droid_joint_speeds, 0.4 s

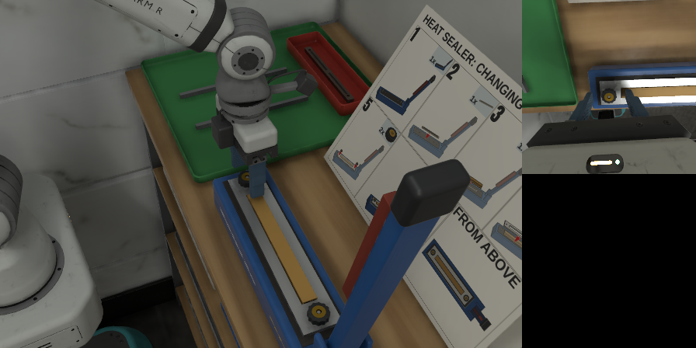R joints 17 4 123 0 53 166, 425 -111 90, 0 0 -100, -6 -100 0, 59. Torso joints 380. Base. Camera 157 -687 717, 32 63 -70, 89 -46 -1

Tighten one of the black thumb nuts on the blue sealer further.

[0.02, -0.21, -0.15, 0.00, 0.36, -0.02, 0.46, 0.000, 0.000, 0.000, 0.000]
